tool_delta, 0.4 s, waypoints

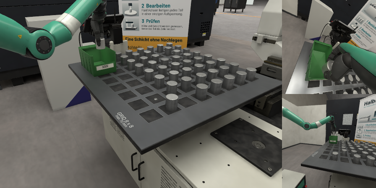R -236 249 1071, 0 100 -2, -15 2 99, 40, tips 22 28 153, 30 87 155, 5 90 154. Camera 439, -1 48 88, 100 2 0

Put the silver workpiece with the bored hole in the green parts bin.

R534583510498500489486t502529492i499479494m501493498
